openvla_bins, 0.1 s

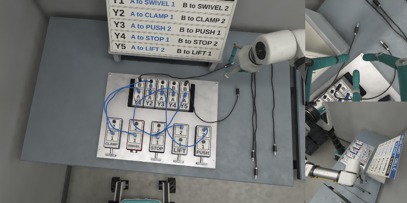R 290 -124 976, -7 5 100, 20 98 -3, 32, tips 0 -22 200, 19 11 199, -20 11 200. Base. Camera 1083, -1 -24 -97

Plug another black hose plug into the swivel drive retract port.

138 126 138 127 127 118 48 128 128 128 128 128 128 128 128 128 128 128 128
